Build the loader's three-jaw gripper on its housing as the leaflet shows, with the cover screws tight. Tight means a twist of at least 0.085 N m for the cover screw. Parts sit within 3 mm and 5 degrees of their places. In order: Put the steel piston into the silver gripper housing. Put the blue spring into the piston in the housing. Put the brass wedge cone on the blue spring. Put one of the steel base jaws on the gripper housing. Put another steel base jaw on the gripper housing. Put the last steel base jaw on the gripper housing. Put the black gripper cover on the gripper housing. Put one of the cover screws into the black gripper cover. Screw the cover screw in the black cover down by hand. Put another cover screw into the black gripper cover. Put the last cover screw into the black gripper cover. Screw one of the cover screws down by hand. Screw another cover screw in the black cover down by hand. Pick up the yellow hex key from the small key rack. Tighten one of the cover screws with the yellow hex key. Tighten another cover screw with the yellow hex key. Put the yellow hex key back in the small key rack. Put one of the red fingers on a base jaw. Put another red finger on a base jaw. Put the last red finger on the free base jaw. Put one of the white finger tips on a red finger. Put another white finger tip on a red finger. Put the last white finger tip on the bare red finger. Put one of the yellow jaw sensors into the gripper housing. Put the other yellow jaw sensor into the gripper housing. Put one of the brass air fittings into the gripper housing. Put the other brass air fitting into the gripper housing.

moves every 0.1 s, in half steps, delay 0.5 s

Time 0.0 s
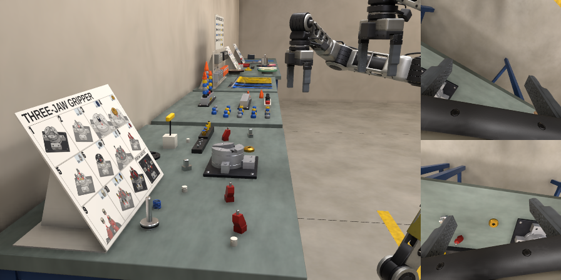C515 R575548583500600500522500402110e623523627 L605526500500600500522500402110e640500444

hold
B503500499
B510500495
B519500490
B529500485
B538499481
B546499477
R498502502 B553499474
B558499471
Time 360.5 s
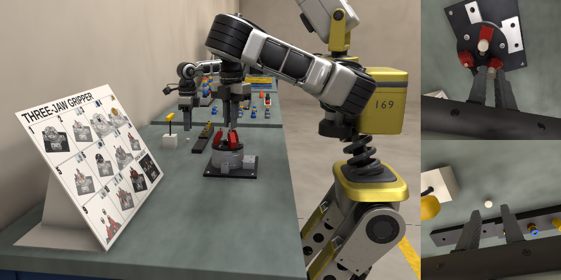C515 R480589611500600500515500599030e547530637 L515568532500600500578500438013e509504461

hold
hold
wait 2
L500502502
L502504502
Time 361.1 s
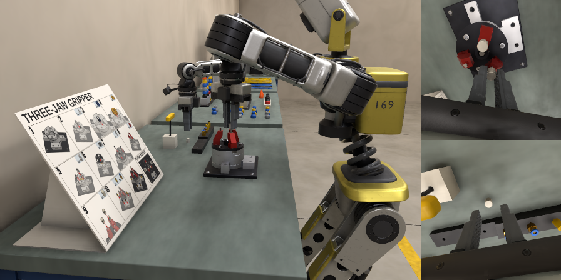C515 R480589611500600500515500599030e547530637 L515569532500600500578500438013e509504460

L502506502
L500504500
L500504500
L500504500
L500504498
L500504498
hold
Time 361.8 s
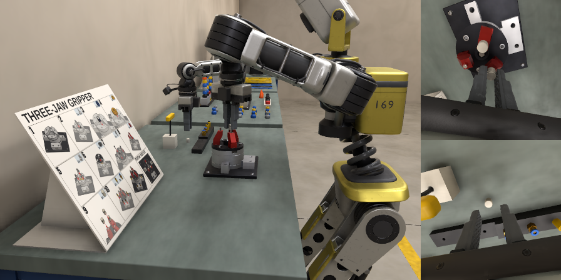C515 R480589611500600500515500599030e547530637 L515569532500600500578500438013e509504461

hold
hold
hold
L500504500
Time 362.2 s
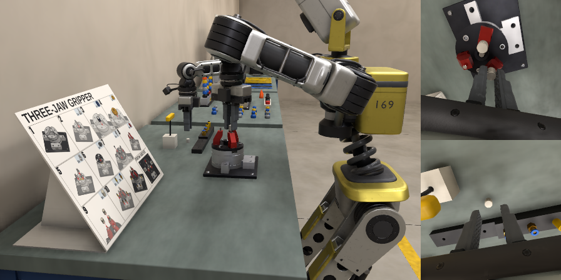C515 R480589611500600500515500599030e547530637 L515570532500600500578501438013e509504461

L500506500
L502508498
L500508498
L500510498
L500512498
L500514498
L500514498
L500512500
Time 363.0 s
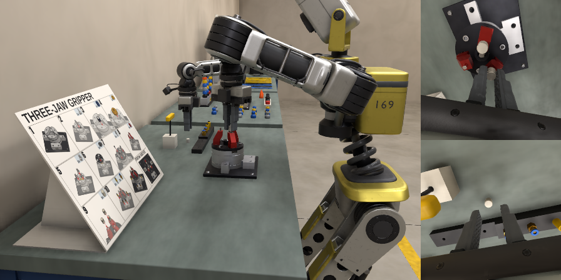C515 R480589611500600500515500599030e547530637 L515570532499600500578501438013e509505461

L500512498
L500514498
hold
hold
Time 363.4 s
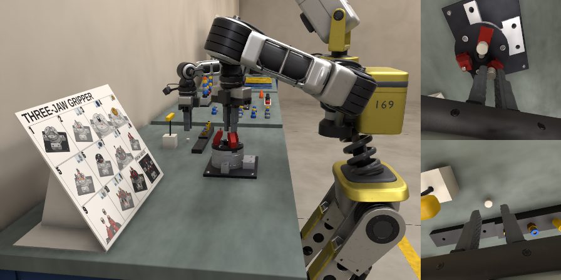C515 R480589611500600500515500599030e547530637 L515571532500600501578501438013e509505461

hold
L500512498
L500508498
L500506498
L500502498
L498500498
L498498500
L500496500
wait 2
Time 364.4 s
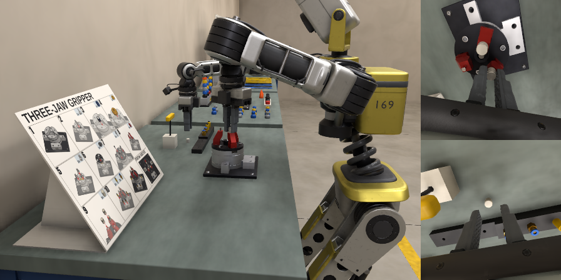C515 R480589611500600500515500599030e547530637 L515571532500600500578501438013e509505461

hold
L500498500
L500500500500500500514
L500500500500500500511
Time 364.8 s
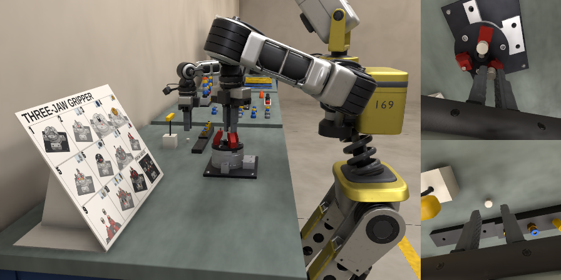C515 R480589611500600500515500599030e547530637 L515571532500600500578500438013e509505461

hold
hold
hold
hold
L500484500
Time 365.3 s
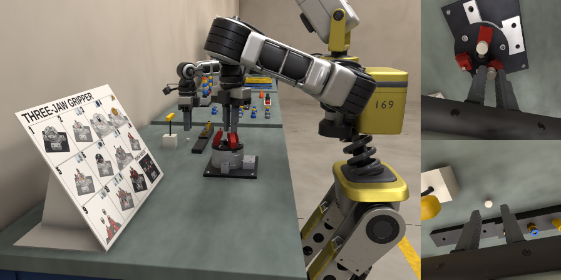C515 R480589611500600500515500599030e547530637 L515571532500600500578500438027e509505461

L501466496500500500506
L501458476
L501462453e518480451
L505478434
L508492422500500500504
L506498418
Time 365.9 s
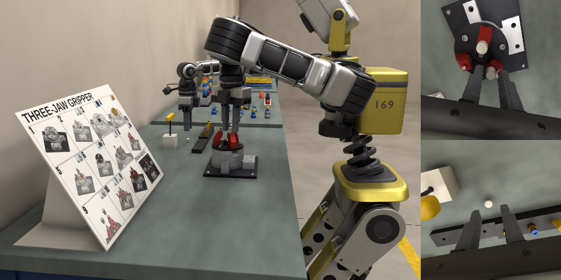C515 R480589611500600500515500599030e547530637 L515569532500600500578500438025e509504460

L504498417498500500503
L505500415
L507502414498500500504e544518415
L505500413e549520418
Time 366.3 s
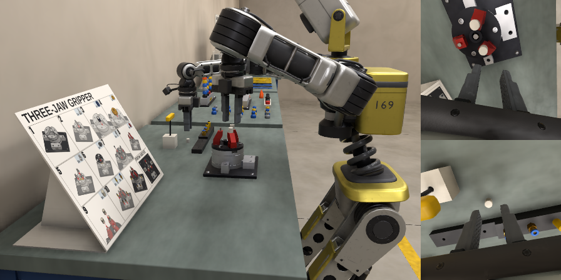C515 R480589611500600500515500599030e547530637 L516562521500600500578501438034e514502446

L504498417500500498504e552526423
L504498417e558530426
L507500416498500500503
L507500416
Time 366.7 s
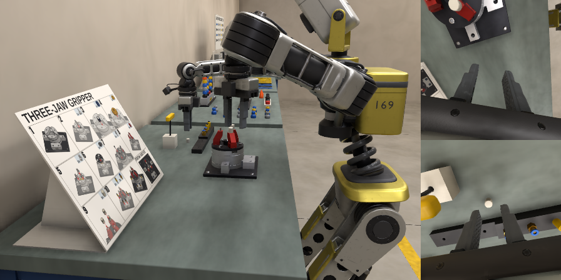C515 R480589611500600500515500599030e547530637 L517562505499600500578501437037e519505432

L506498420
L503498435
L499498453
L497500475
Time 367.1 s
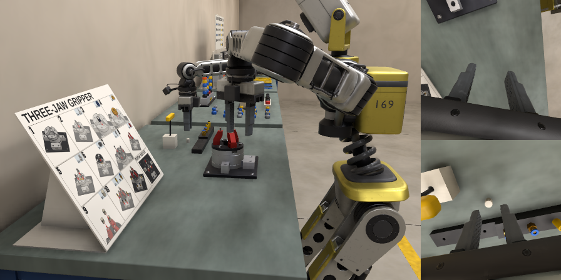C515 R480589611500600500515500599030e547529637 L518562484500600501578501437048e534513411

L500500492500500500505
L500500500
L500500500500500500497
hold
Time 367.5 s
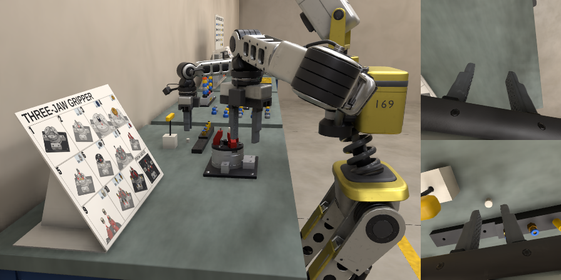C515 R480589611500600500515500599030e547530637 L519562468500600500578500437048e546520402

hold
R500508498
R499516496500500500503
R499526496
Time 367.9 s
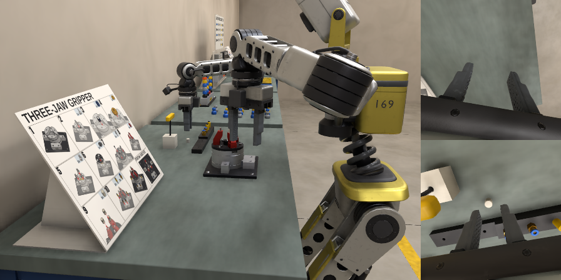C515 R480589611500600500516500599030e547530637 L519562466500600500578500437053e548521401

R501532496500500500493
R501536496
R500536498
R500528500
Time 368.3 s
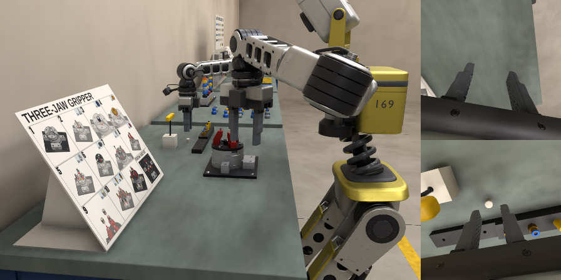C515 R480590611500600500516500599030e547530637 L519562466500600500578500437050e548521401

R500520500
R500510500
hold
hold
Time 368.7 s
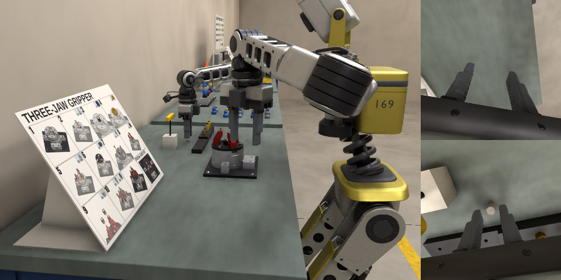C515 R480598610500600500516500599026e546533636 L519562466500600500578500437050e548521401

hold
R500500500500500500474
hold
hold
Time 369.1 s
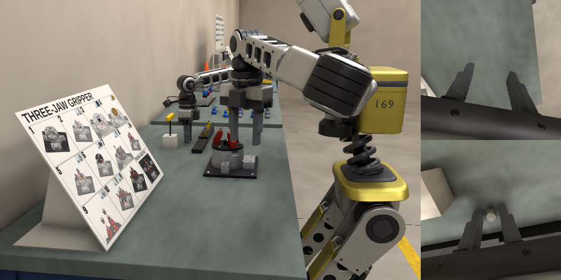C515 R480600610500600500515500599026e546534636 L519562466500600500578500437050e548521401

hold
hold
hold
R500482500
R500460500
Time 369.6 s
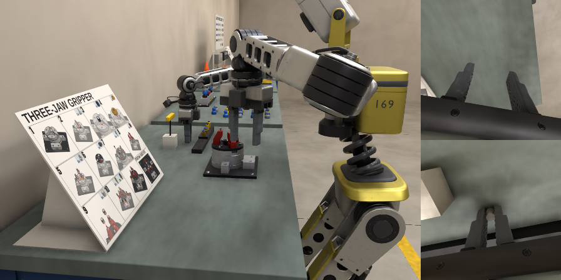C515 R480600610500600500515500599013e546534636 L519562466500600500578500437050e548521401

R500434498
R501420494
R509418477
R517428458
R522438443
R526448432
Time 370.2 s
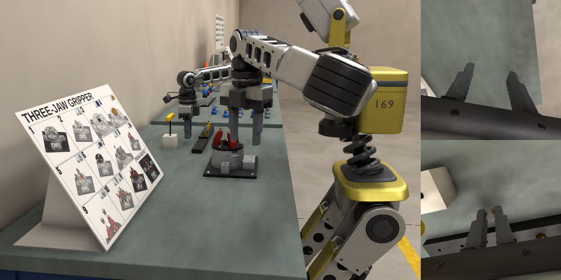C515 R480592610500600500515500599013e547531636 L519562466500600500578500437050e548521401

R529454428
R529456426e489472484
R530466422 Le500496502
R533474419
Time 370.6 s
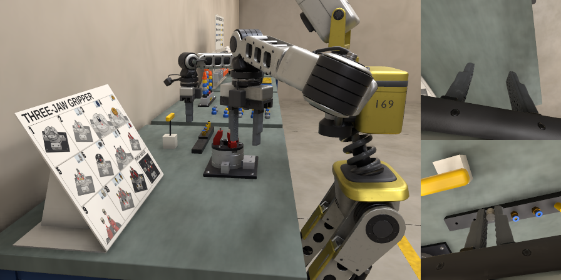C515 R482578604500600500516500599013e547526636 L519562466500600500578500437050e548521401

R533482417
R533488417
R531488416
R531488416
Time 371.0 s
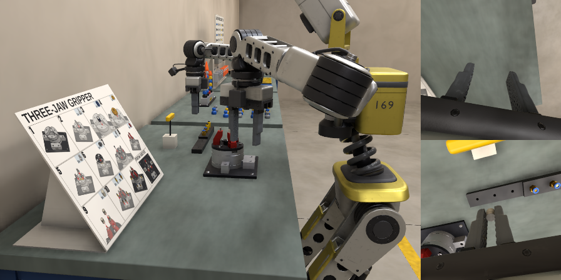C515 R488568588499600501516499599013e545521633 L519562466500600500578500437050e547521401

R533490417
R533492417
R531496416
R529500418
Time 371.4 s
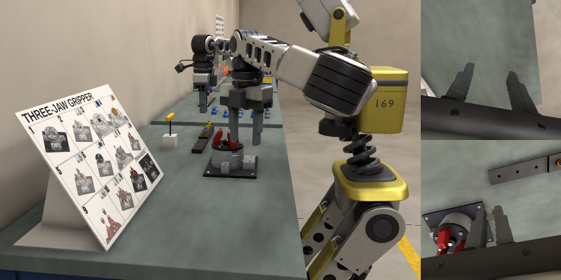C515 R496564570500600501516499599013e540517628 L519562466500600500578500437050e548521401

R524506433
R517508455
R509506477
R504504493
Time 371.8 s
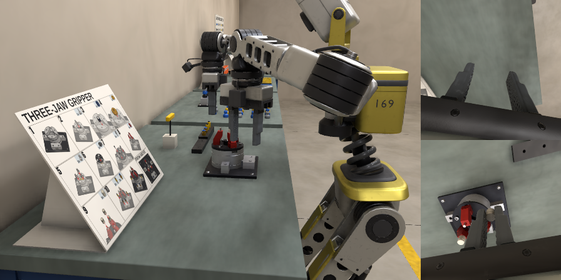C515 R503562552500600501516499599013e533514618 L519562466500600500578500437050e548521401

hold
hold
R500502500
R500506500
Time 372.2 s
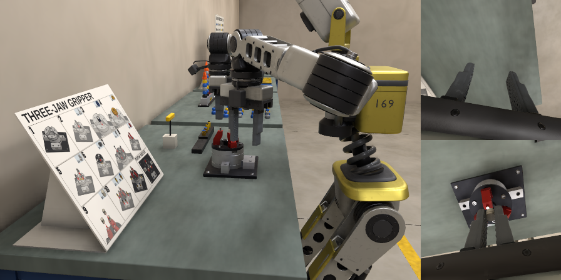C515 R507563539500600501515499599013e528512608 L519562466500600500578500437050e548521401

R498512498
R498514498
R500516498
R502516500
R500512500
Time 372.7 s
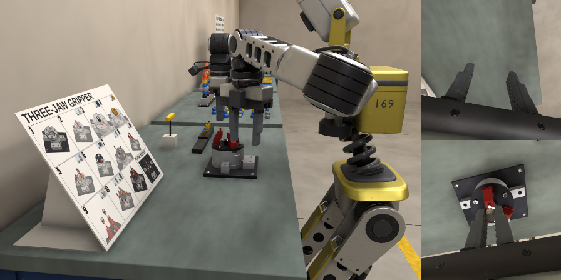C515 R508564539500600500516500599013e528513608 L519562466500600500578500437050e548521401

R498508500
hold
R500502500
hold
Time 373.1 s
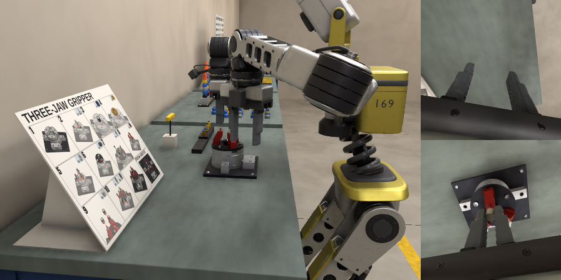C515 R508567538500600500515500599013e527514608 L519562466500600500578500437050e548521401

hold
R500500500
R502502500
hold
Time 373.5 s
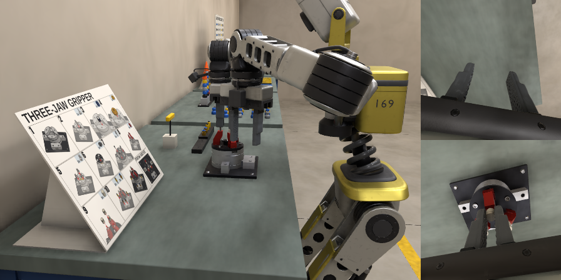C515 R507569538500600500515500599013e527515608 L519562466500600500578500437050e548521401

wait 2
R498500498
R498502498
R498504498
hold
R500504500
R500504498
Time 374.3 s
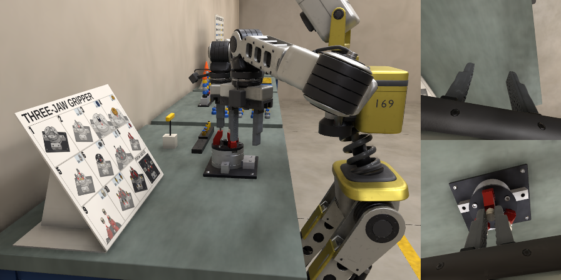C515 R508569538500600500515500599013e527515608 L519562466500600500578500437050e548521401

R500504498
hold
hold
R500504500
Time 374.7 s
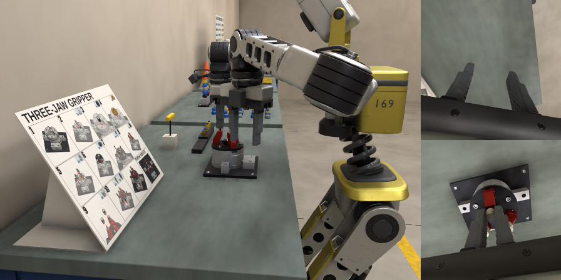C515 R507569538500600500515500599013e527515607 L519562466500600500578500437050e548521401

R500506500
R500506502
R502508502
R500510502
R500510502
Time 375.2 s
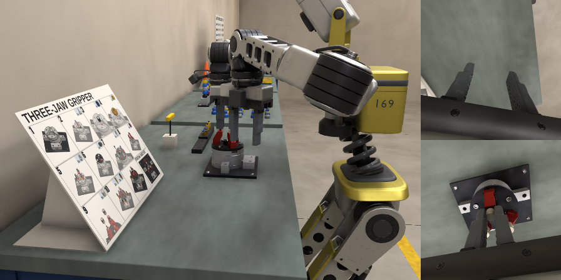C515 R508570538500600500516500599013e527516607 L519562466500600500578500437050e548521401

R500512500
R500514500
R500514500
R500512500
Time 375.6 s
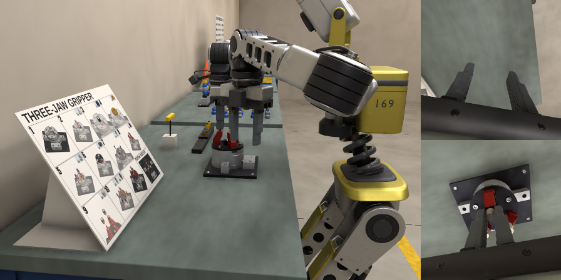C515 R508570538500600500515500599013e527516607 L519562466500600500578500437050e548521401

R500512500
R500514500
hold
hold
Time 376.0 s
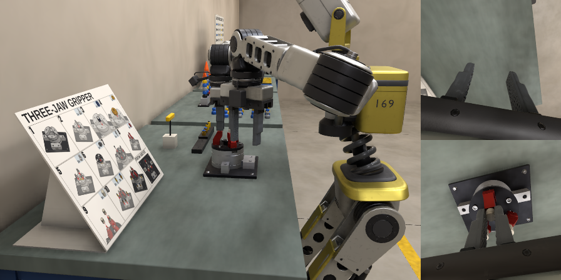C515 R508571538500600500515500599013e527516607 L519562466500600500578500437050e548521401

R500512500
hold
R500508500
R500506500
R500502502
R500500502
R500498500
R498496500
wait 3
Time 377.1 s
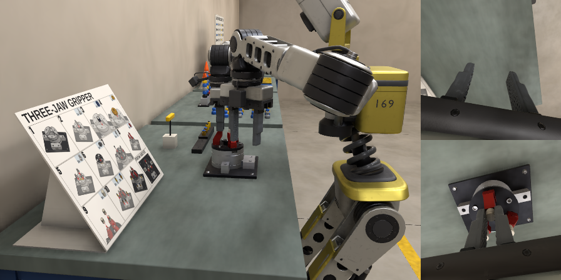C515 R508572538500600500515500599013e527517608 L519562466500600500578500437050e548521401

R500498500
R500500500500500500515
R500500500500500500511
hold
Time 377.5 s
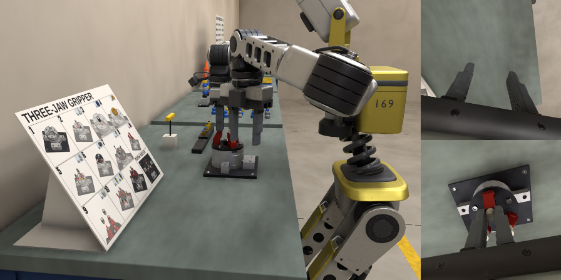C515 R507571538500600500515500599013e527516607 L519562466500600500578500437050e548521401

hold
hold
hold
hold
R502480500
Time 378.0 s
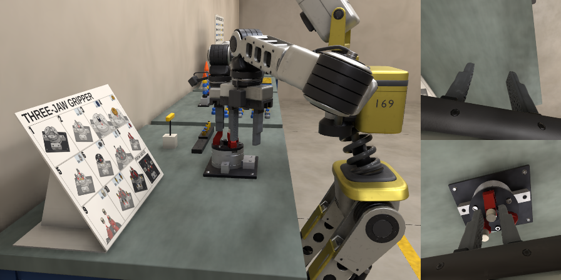C515 R507571538500600500515500599024e527516607 L519562466500600500578500437050e548521401

R501460504
R498456528500510500500
R495468556498522498505
R493484576498530498500
R491498586498534498500
R492506590499536496497
R494508593499536496500
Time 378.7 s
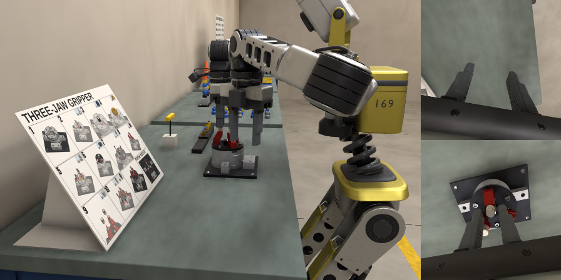C515 R508567538500600500515500599024e527514608 L519562466500600500578500437050e548521401

R494508593499534496500
R492508590498534498500
R490508592498536498500
R490508592499536496500e551508541
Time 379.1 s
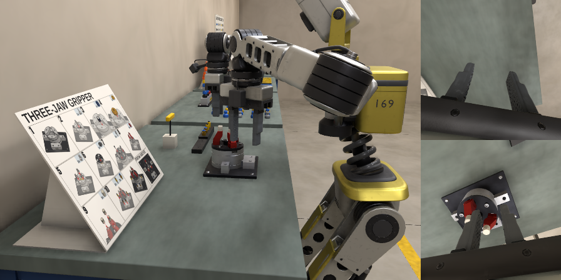C515 R506563553501600499535501594029e534514620 L519562466500600500578500437050e548521401

R490512590499534496505
R494516589498532498503
R498520589498532500500
R498522591498532500500
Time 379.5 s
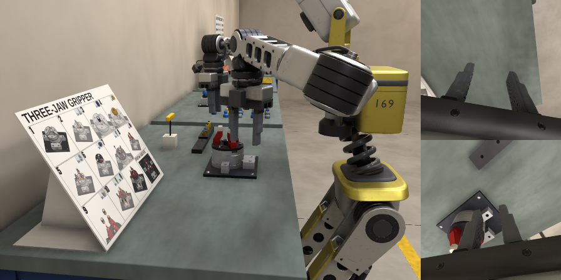C515 R504565576503600496562501579026e548518636 L519562466500600500578500437050e548521401

R496520593496532497500
R496518593496532497500
R496518591498532500500
R494518591498532500500
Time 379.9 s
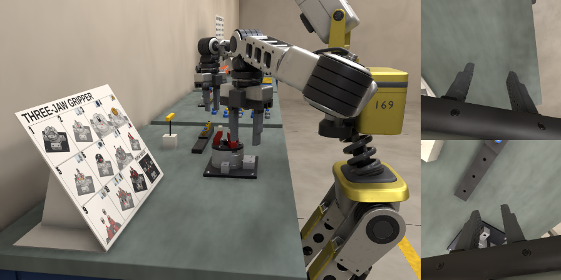C515 R502567593505600494578500563029e556520641 L519562466500600500578500437050e548521401

R494520591498532500500
R492522588498530500504e517504506
R495528587498530498500e509504504
R496534581498526500500e505508503
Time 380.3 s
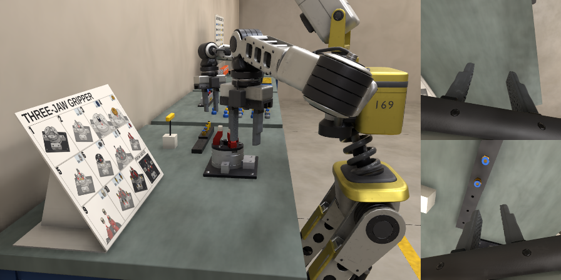C515 R502572613504599490591501542029e565525647 L519562466500600500578500437050e548521401

R498540561500518500497
R496538538502510500500
R497522516
R499508504
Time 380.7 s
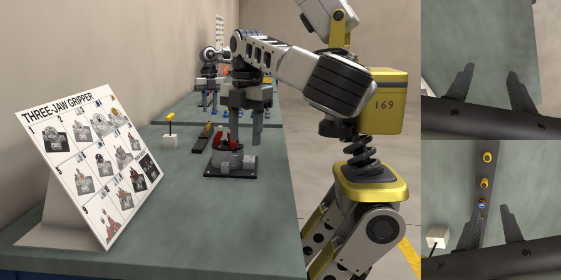C515 R500577635502599487599500517033e571527649 L519562466500600500578500437050e548521401

hold
hold
hold
hold
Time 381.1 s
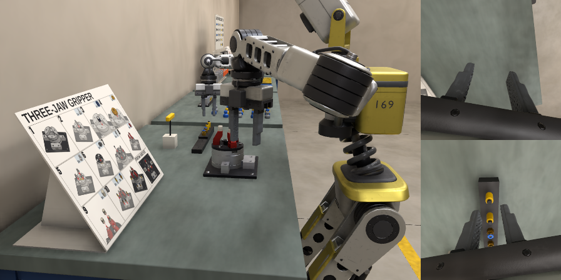C515 R499585647501599486600500505030e571529649 L519562466500600500578500437050e548521401

R500506498500500500503
R500512498498500500497
R500520498
R498526498
R498530498
R500528500500500500497
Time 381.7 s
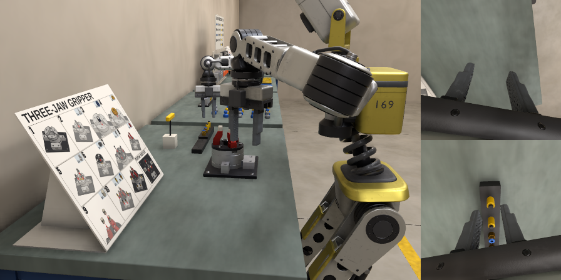C515 R499585647501599487600500505030e571529649 L519562466500600500578500437050e548521401

R500524500
R500518500
hold
hold
